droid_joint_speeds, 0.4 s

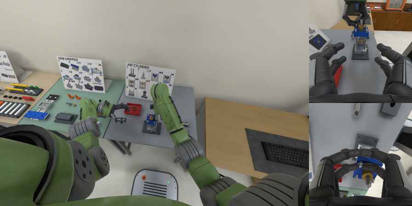R joints -30 4 50 55 126 139 -38, 487 40 150, 0 0 -100, -97 -26 0, 0, tips 19 -6 130, 18 5 130, -18 11 131, -18 -12 131. L joints 39 16 45 8 135 -165 42, 461 259 160, 0 -97 -26, -100 0 0, 72, tips 18 44 147, 18 -44 147, -18 -43 147, -18 44 146. Torso joints 811. Base. Camera 106 13 828, 58 8 -81, 14 -99 0

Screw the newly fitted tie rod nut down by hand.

[0.00, 0.03, 0.07, -0.15, 0.07, -0.10, -0.65, 1.00, -0.002, 0.017, -0.016, 0.000, -0.023, -0.026, 0.000, -0.023, -0.030, 0.000, 0.025, -0.030, 0.00, 0.00, 0.00, 0.00, 0.00, 0.00, 0.00, 0.43, 0.000, 0.000, 0.000, 0.000, 0.000, 0.000, 0.000, 0.000, 0.000, 0.000, 0.000, 0.000, 0.000, 0.000, 0.000, 0.000]
